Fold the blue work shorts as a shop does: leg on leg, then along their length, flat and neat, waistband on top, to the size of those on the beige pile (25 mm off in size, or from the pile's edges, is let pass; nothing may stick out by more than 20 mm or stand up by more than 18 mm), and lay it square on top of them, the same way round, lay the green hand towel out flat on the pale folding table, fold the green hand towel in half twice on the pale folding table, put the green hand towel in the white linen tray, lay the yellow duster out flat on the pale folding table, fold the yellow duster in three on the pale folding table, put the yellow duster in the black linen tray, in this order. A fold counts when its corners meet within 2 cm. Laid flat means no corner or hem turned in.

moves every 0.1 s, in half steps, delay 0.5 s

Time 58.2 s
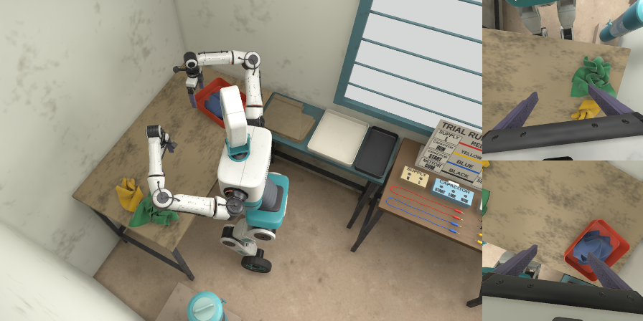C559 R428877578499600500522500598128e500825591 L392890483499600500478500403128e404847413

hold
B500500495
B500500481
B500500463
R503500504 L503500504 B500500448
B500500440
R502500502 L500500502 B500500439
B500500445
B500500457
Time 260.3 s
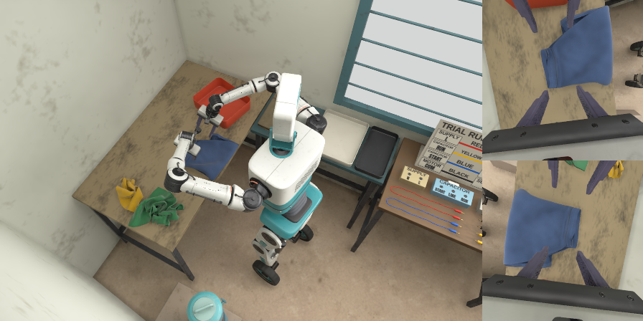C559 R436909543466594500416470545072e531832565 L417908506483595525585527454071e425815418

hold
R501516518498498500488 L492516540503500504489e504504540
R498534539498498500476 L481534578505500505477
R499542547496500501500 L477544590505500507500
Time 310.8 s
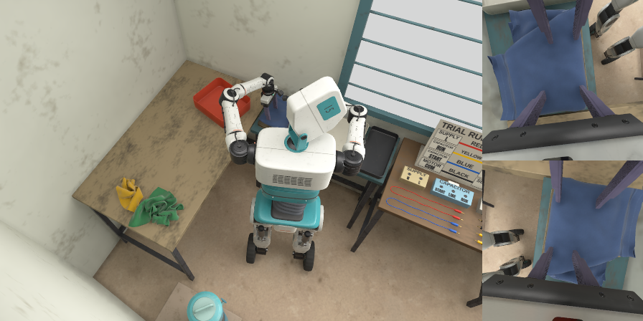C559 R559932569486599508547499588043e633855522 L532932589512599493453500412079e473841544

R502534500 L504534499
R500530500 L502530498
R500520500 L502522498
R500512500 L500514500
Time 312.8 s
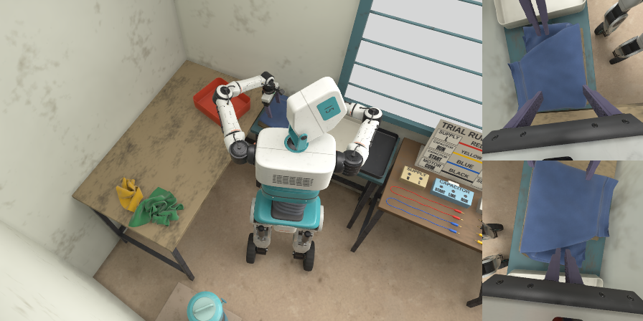C559 R579930582489595530545478586001e646853516 L531919592518598505453513413110e462832540

R501538504 L503464522507500495505
R498540502 L505466521508500497500
R500538502 L505472519508500497504
R500532500 L504480516510500497500
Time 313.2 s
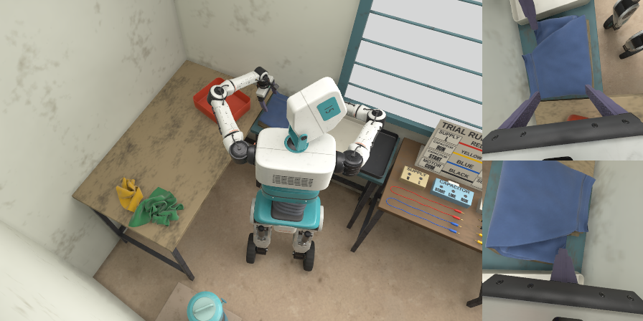C559 R585930591491590542544466583000e647853515 L527910599522597514454523414119e459829538

R500522500 L501486510507500495500
R502518498 L501494506504500497500
R500514500 L501500504
R500496500 L502502502500500500500
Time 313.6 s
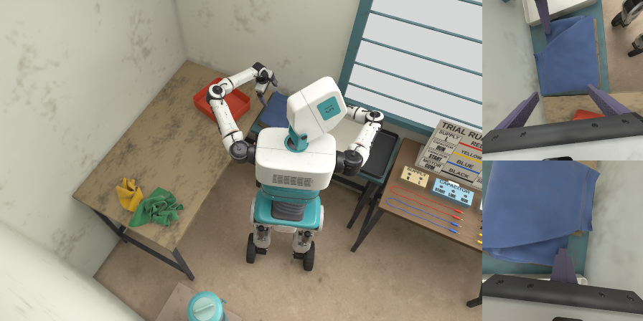C559 R585938592491590542544466583000e646858515 L528902603525595520454529416128e458827538

R498472502
R495450509
R492444511
R489464522502500502500
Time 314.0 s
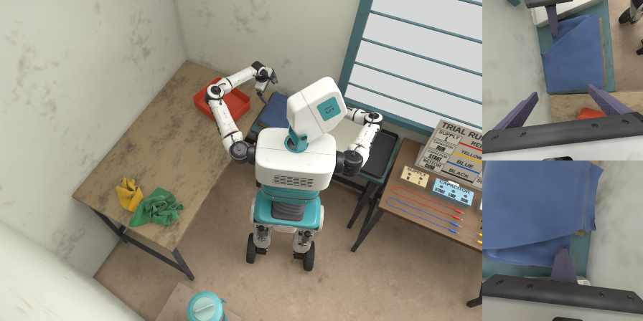C559 R585940592491590543544465583000e646859515 L528900605527593524455534417128e457826537

R485486537506498501500
R477496552506498501500e464498519
R469498563508498501500
R468496569508498501500
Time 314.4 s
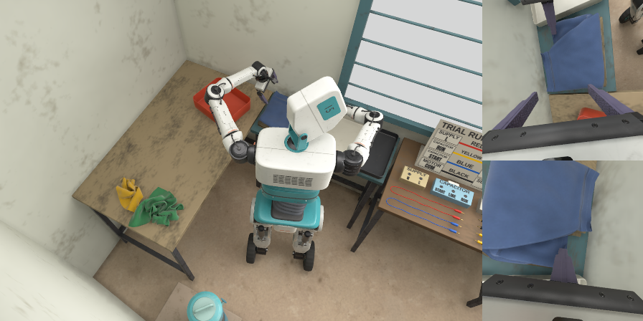C559 R584933593491590543544465583000e646855516 L528900605527593524455534417128e456826537

R469498565508498501500
R476496554508500501500
R486500541508500501500
R494506525 L500500500
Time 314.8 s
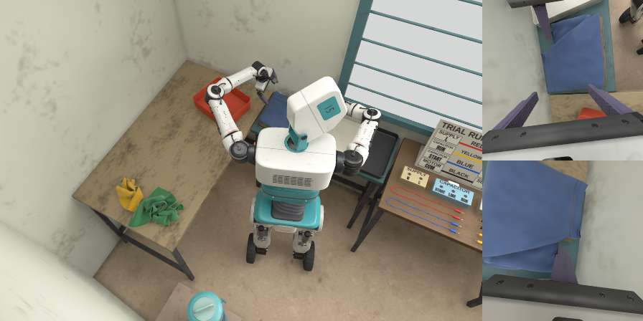C559 R580930602490588546543463582000e638855520 L528900605527593524455534417128e456826537

R500514512
R501526506
R501536504
R500538502
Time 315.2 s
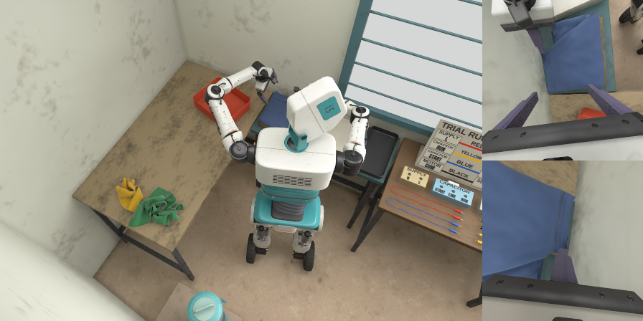C559 R574929615489586550543459580000e628857524 L528900605527593524455534417128e456826537

R500536502
R500530502
R500522502
R500512500
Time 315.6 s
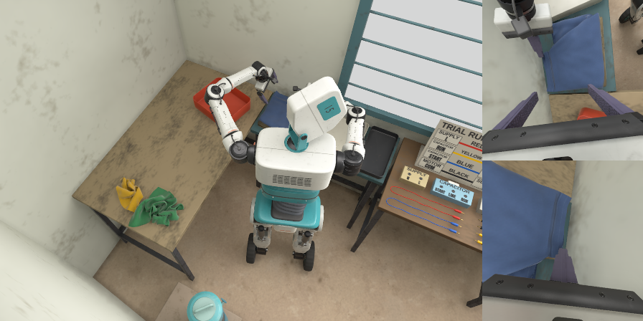C559 R574934617488585551543458580000e626860524 L528900605527593524455534417128e456826537

R500508500
R499492496
R499472492e516476502
R499448492
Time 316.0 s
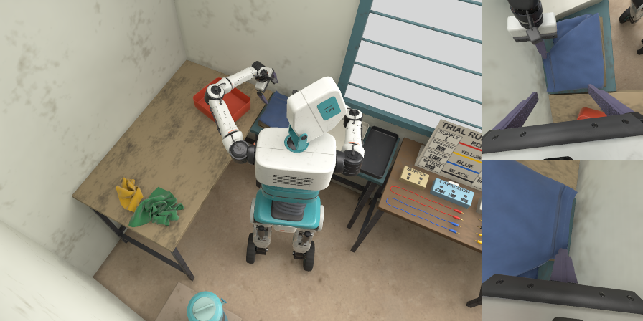C559 R574940618488585552543457580000e624863523 L528900605527593524455534417128e456826537

R500434488500500500521
R497436482498500500500
R499444478496500501540
R498450474494500501540
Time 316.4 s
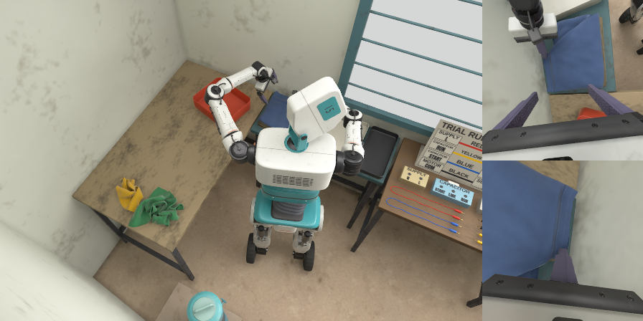C559 R574939617489585551543458580000e625861524 L528900605527593524455534417128e456827537

R498452470494500501540
R496454462496500501533
R498454458496500501535e527466492
R499456452494500501500
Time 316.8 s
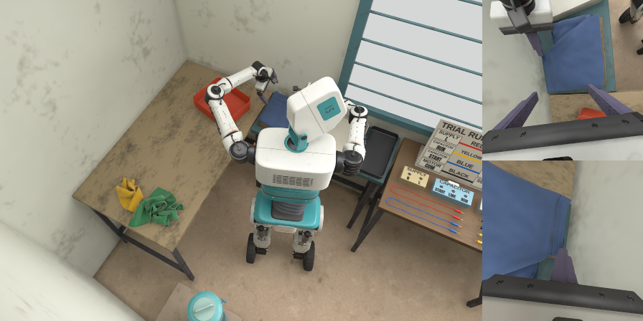C559 R574925614488585551543458580000e631854523 L528900605527593524455534417128e456827537

R496458448494500501522
R496462444
R495462442496502501522
R495464436494502501500
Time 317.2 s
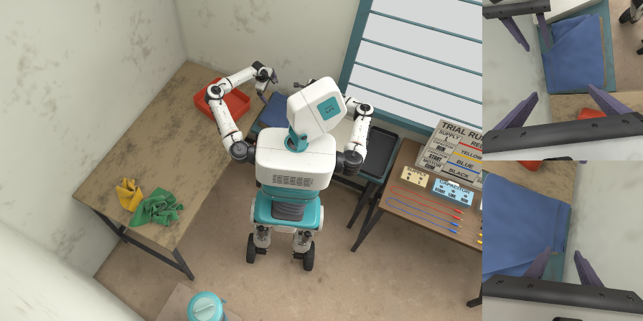C559 R573915607488587549543460581074e636848522 L528900605527593524455534417128e456827537

R495468438494500499500
R498480460
hold
R500502500498500500500
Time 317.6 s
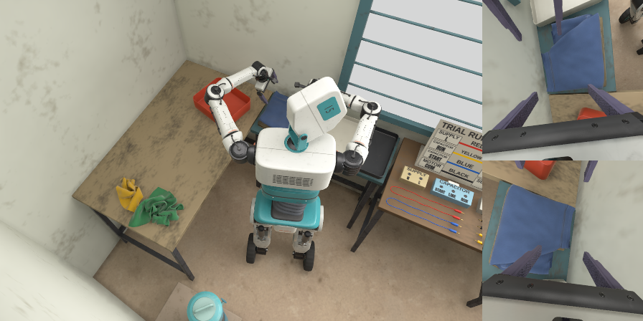C559 R572906595488588546544463582116e642842519 L528900605527593524455534417128e456827537

hold
hold
hold
R498498500
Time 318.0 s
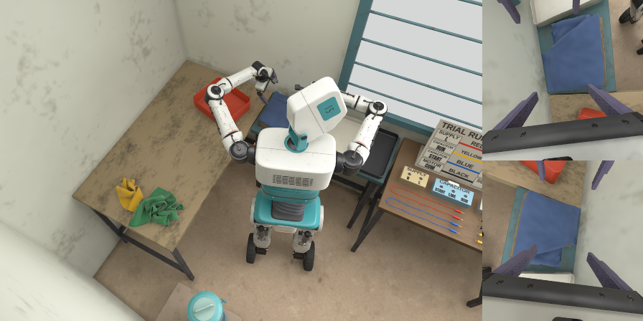C559 R572900585488589544544465583127e645840517 L528900605527593524455534417128e456827537

hold
hold
hold
L490528485495500505482
L479556471487500510465
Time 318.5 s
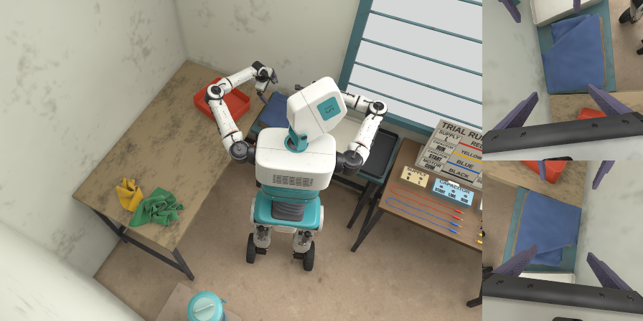C559 R572900585488589544544465583127e645840518 L528900605527593524455534417128e456827537

L475566467486500512500
L477560471486500512460e511512506
L477558471486498512460
L480554475486498512460
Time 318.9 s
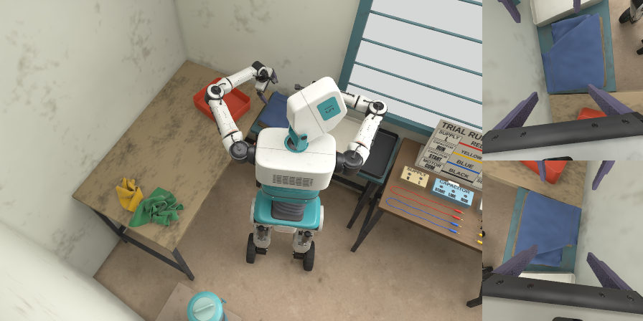C559 R572900585488589544544465583127e645840518 L528902604526594522455532417128e456827537

L483552478486500512469
L485548482486500512471
L488546486486498512500
L492542489485500510500
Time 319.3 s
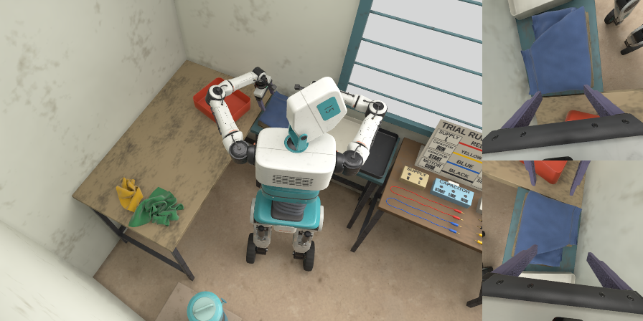C559 R572900585488589544544465583127e645840518 L522915597517598512453519414088e458831539

L497542494491500505500
L498540500
L498538500
L498534500
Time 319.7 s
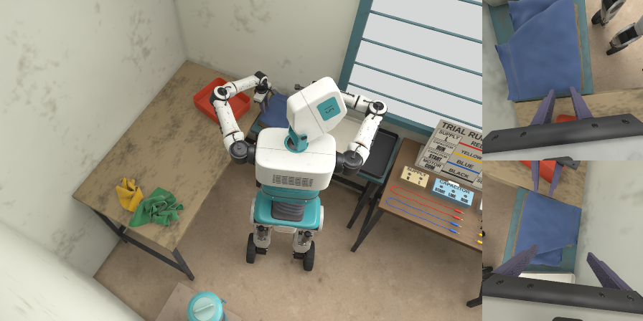C559 R571900585488589544544465583127e645840518 L519926593508600501453505412039e464835541

L500528500
L500518500
L500510500
L500502500
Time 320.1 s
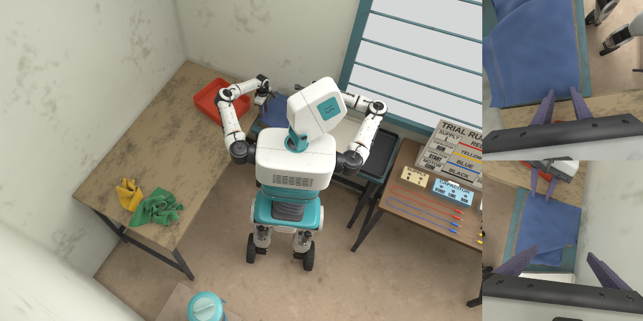C559 R571900585488589544544465583127e645840518 L518935593505600497453500412039e467841543

L500488500
L500472500
L500454500
L502440500502500500523e491460495
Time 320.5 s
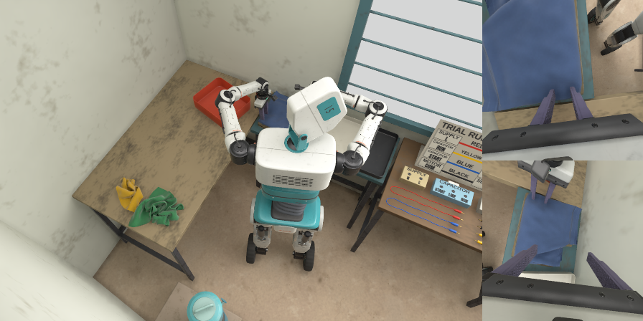C559 R571900585488589544544465583127e645840518 L518939593505600497452500412039e468843543

Re498492500 L505438505507500495500
L508442511515502490540
L513442518518502485540
L518438524518500485540
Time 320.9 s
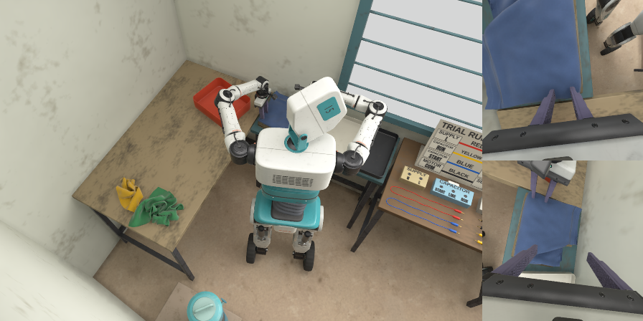C559 R571900585488589544544465583127e645840518 L518933593505600497452500412039e467840542

L524434527516500485540
L527432532518502485540
L530430538518502485529
L530432538516500485500
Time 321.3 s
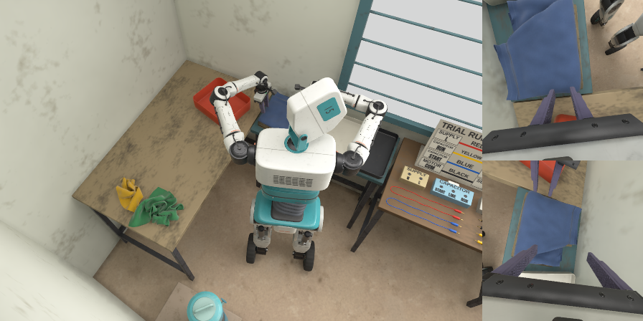C559 R571900585488589544544465583127e645839517 L520920595512599507452512413059e460832539

L520456523511500490500e497484496
hold
L500500500
hold
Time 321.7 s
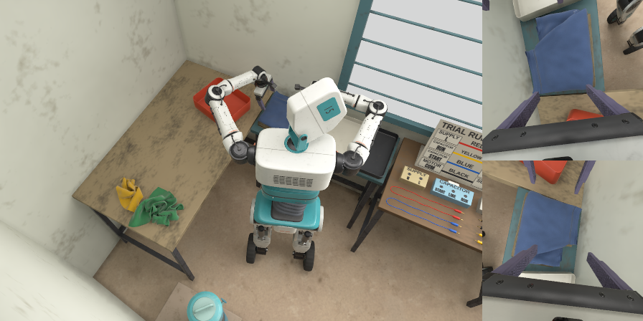C559 R571900585488589544544465583127e645839517 L526905602523595520454529416128e456828537

hold
B500500503
B500500509
B500500516
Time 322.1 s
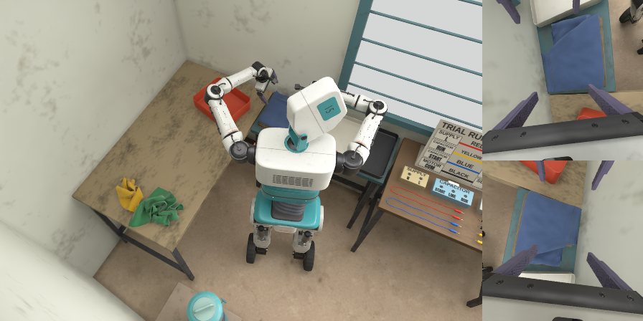C559 R571900585488589544544465583127e645839517 L528900605527593524455534418128e456826537

B500500523
R498500500 L498502500 B500500529
B500500535
R498500498 L498500500 B500500541
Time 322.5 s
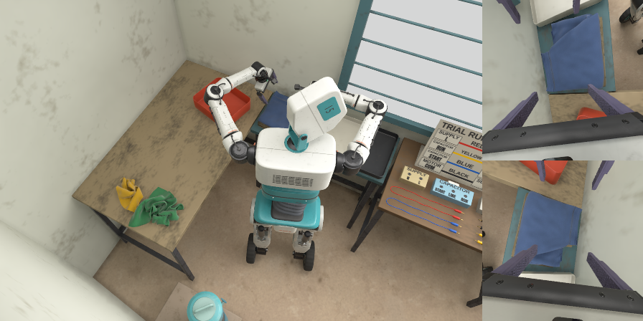C559 R570900585487589543543465583127e644839519 L527900604527593524456534417128e455826536

B500500547
R498500500 B500500552
L498500498 B500500557
B500500562
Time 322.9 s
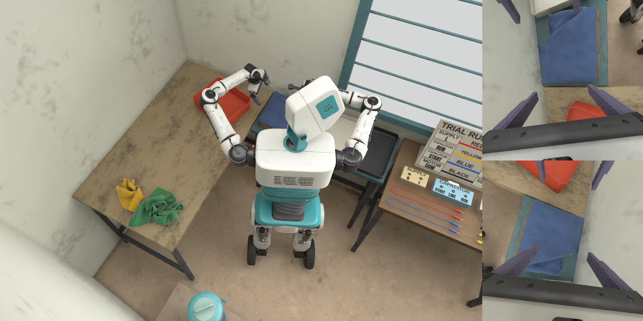C559 R558900587484589542536465587127e637839527 L513900602525593527463534414128e448826528

B500500566
B500500570
B500500574
R498500498 B500500577
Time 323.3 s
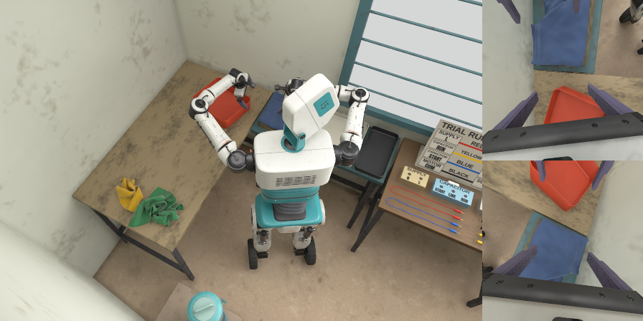C559 R536900587477589539522465591127e623839540 L489900596520593530477534409128e436826512

B500500579
B500500581
B500500583
B500500584
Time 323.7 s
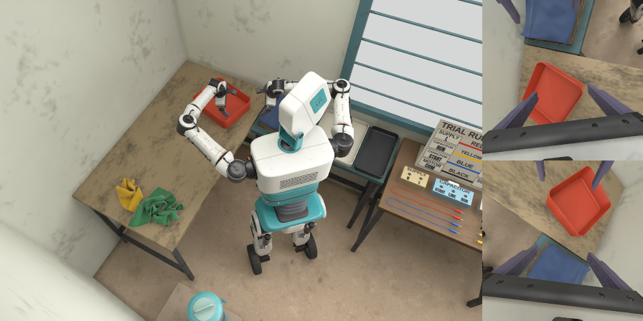C559 R506900582470589533502466594127e602839555 L459900580513593534497534406128e425826487

B500500585
B500500585
B500500584
B500500582
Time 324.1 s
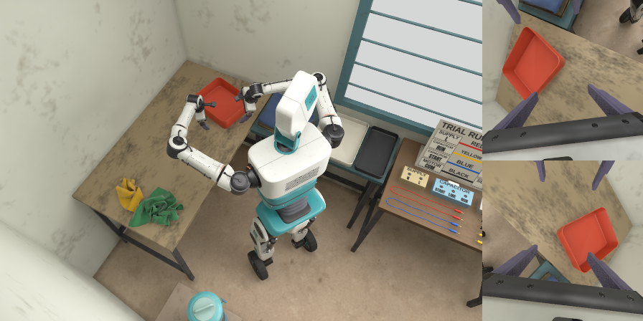C559 R474900569463589525479466592127e573839566 L429900555505593536520534408128e418826457

B500500581
B500500579
B500500577
B500500574
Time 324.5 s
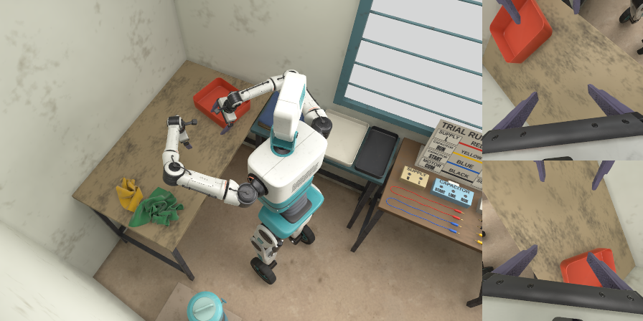C559 R445900547457589515456466583127e542839569 L405900522495593536543535416128e420826424

B500500570
B500500566
R500500502 B500500562
B500500557
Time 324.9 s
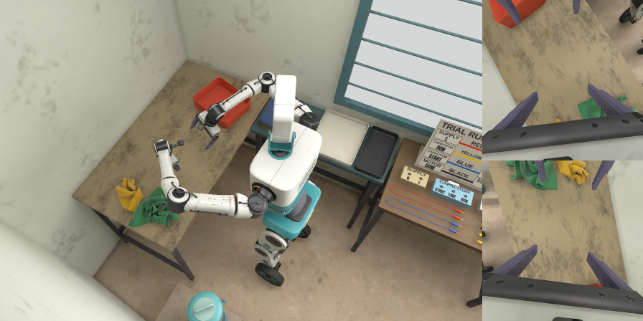C559 R424900520455589504438466570127e513839565 L391900486487593534562535429128e429826395

B500500552
B500500547
B500500541
R500500502 L500500502 B500500535
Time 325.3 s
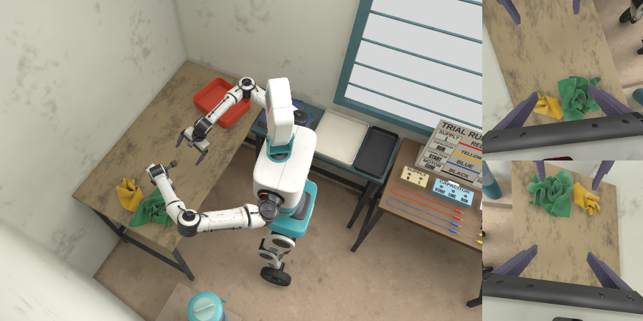C559 R412900494455589495425465556127e489839556 L386900454480593531575535443128e442826373

B500500529
B500500522
B500500516
R500500502 L498500502 B500500509
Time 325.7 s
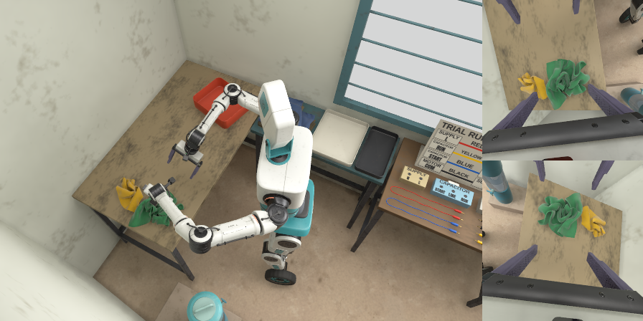C559 R406900474456589488418465545127e474839547 L386900431476593527582535454128e454826358

B502500504
B512500500
B527500500
B541500500
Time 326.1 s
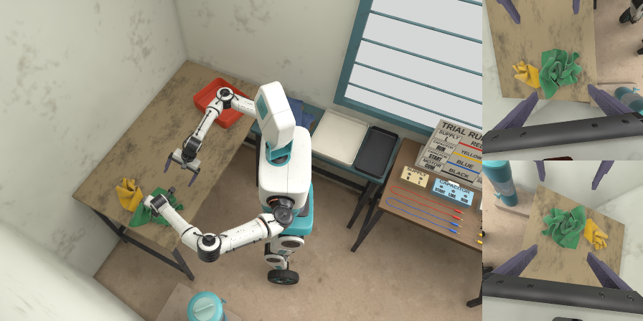C559 R405900465457589485415465539127e467839542 L388900420474593526585534460128e460826352

R494504501 B549500500
L498502500 B549500500
B540500500
B525500500
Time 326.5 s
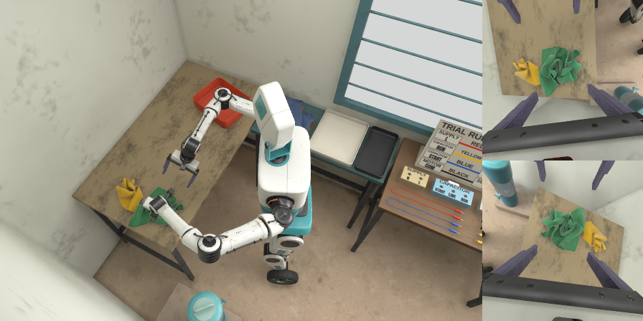C559 R400900464457589485415465538127e461839542 L383899420474593525585535461128e455826353

hold
hold
hold
hold
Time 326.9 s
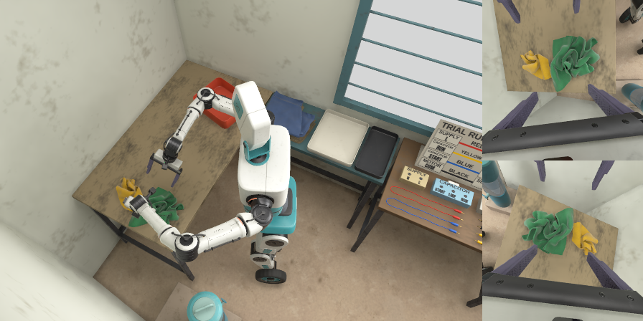C559 R381900466457589485414466538127e446839543 L364900421474593525585534461128e439826354

hold
hold
hold
R505512519495512495489 L500500500500500500492
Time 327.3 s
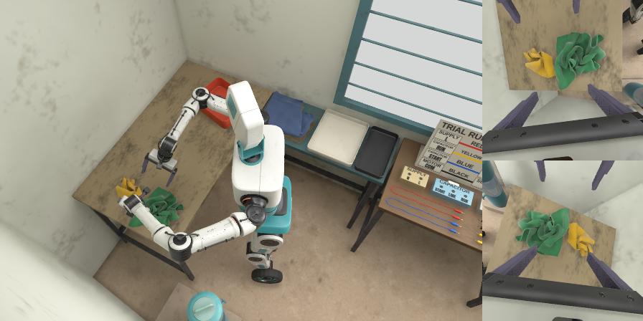C559 R378900466457589485414465538127e439839544 L361899422474593525585534461128e433826354

R508526537493524491477 L500500500500500500483
R509530545490528489500
R508528543490528487478 L500500500500500500475
R508528543490528487500
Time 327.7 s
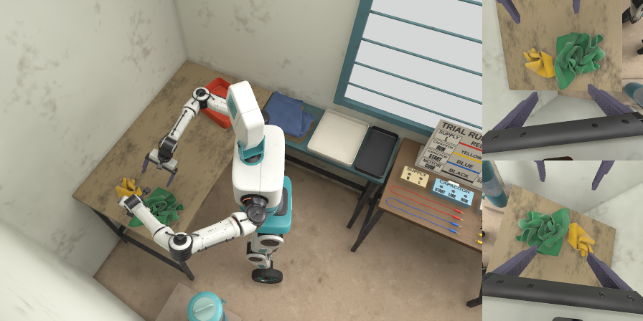C559 R377900466457589485414465538127e439839544 L360900422474593525585534461128e433826354

R508528543490528489488 L500500500500500500491
R510530543490526489500
R510530543490526487489 L500500500500500500492
R508530543490528487500
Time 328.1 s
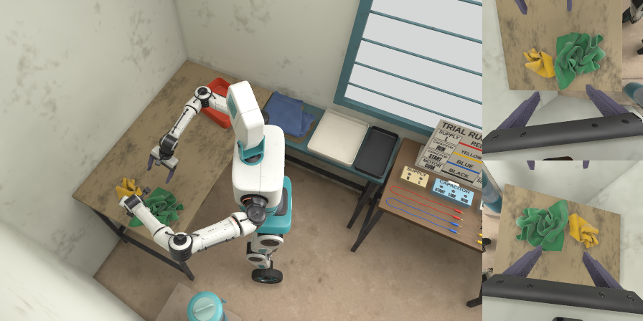C559 R379906475462591487421475556093e442842549 L360900422474593525585534461103e433826354

R508530543492528487488e518506524 L500500500500500500491
R510528543492528487500
R509528545490528489489 L500500500500500500492
R509528545490528489500
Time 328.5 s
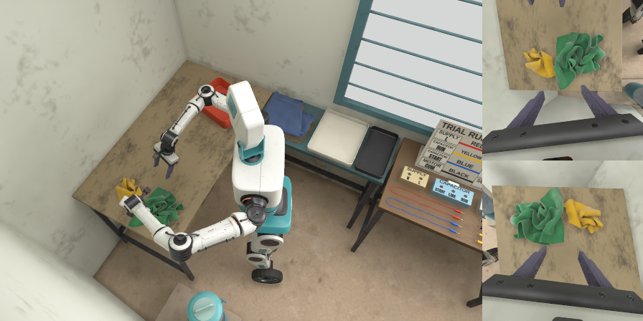C559 R381912484467593487433487573070e446846555 L360900422474593525585534461086e433826354

R508530543490526489488 L500500500500500500491
R508528541490526489500 L500500500
R508526539492526489500
R506516525495516493500
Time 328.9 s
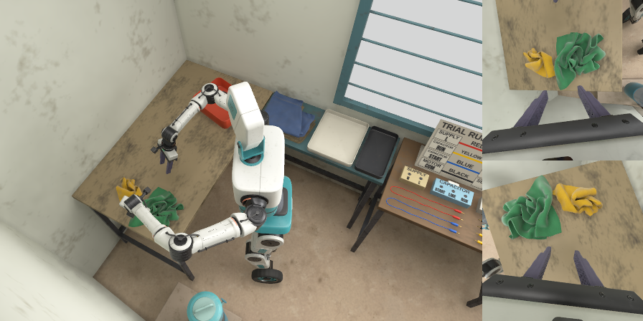C559 R383919494473595486449498586047e450849560 L360900421474593525585535461069e433827354

hold
hold
hold
L500500502
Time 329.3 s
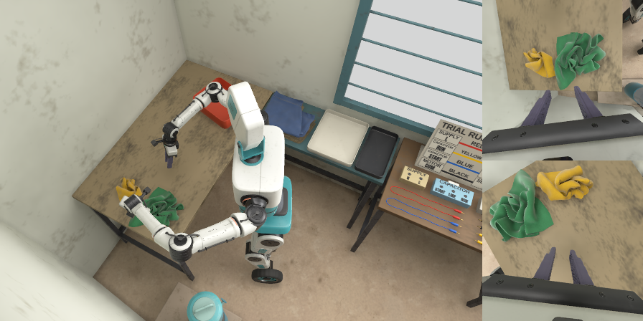C559 R385925503478596485468507594035e455852565 L360900422474593525585535461060e433827354

L503502508504496497500
L508506515512490496500e501500494
L516510526519484493500
L521510535527478488500e506508485
L527510547536470483500
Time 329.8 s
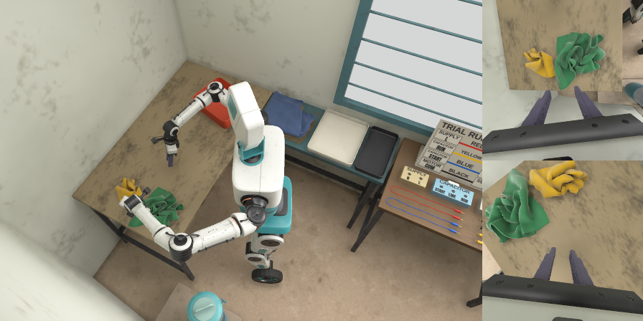C559 R385926504478596484470509595035e455852565 L360900422474593525585535461060e433827354

L532506554543462477500e511514478
L537502557548456471500
L539494559553450464500e514518472
L539490559558444457500
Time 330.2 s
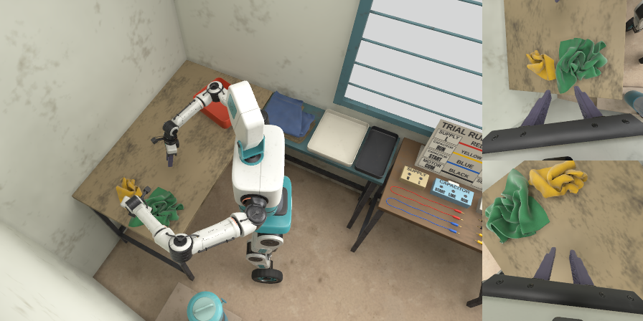C559 R385925504478596484470509595035e455852565 L363901426475591533590534473060e434828352

L538484553561438450500e519522467
L533480544564434442500
L525474533565432434500
L519474517566430427500
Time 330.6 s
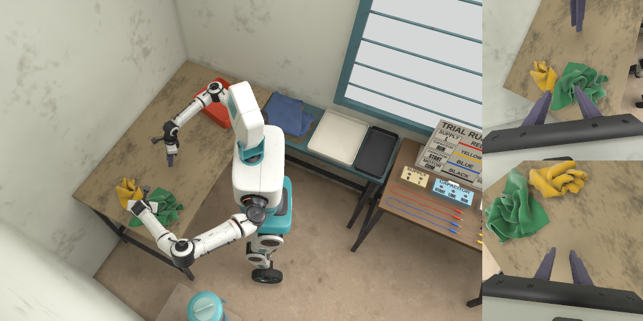C559 R385926504478596484470509595035e455852565 L370902438479581554598519511060e436831347

L512476502567426423500
L506484487567426421500
L502492473565428422500
Re500498500 L500504460563428422500e532520471
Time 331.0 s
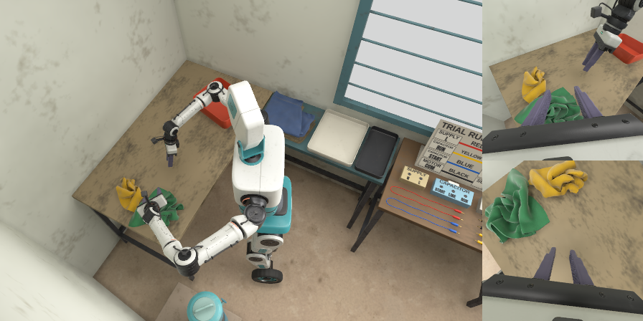C559 R385926504478596484470509595035e455852565 L378899448475559576578466552060e440836340

L500516447559428422500
L503522441556430427500
L510534434552434432500e531516475
L516540433547438438500
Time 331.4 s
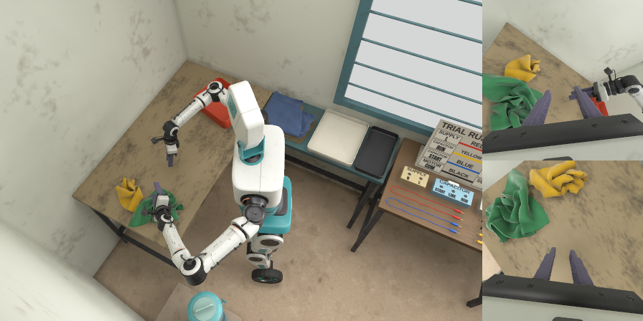C559 R385925504478596484470509595035e455852565 L380895448458538582510412546060e447841333

L521542436540442445500e526510482
L526542442535448452500
L529538447528454459500e519504489
L527534453521462466500
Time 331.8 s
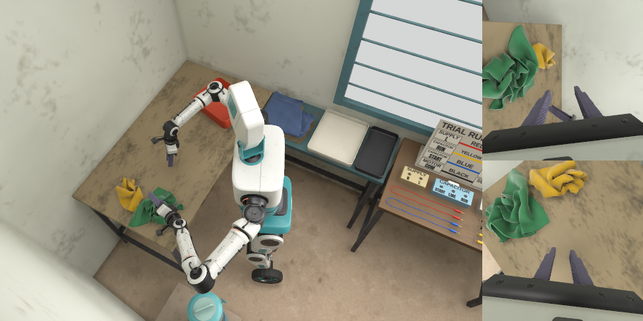C559 R385926504478596484470509595035e455851565 L381898436436535569446416492060e454844327

L521526465517470475500
L517520475512478484500e506502497
L510512486507488491500
L505504495
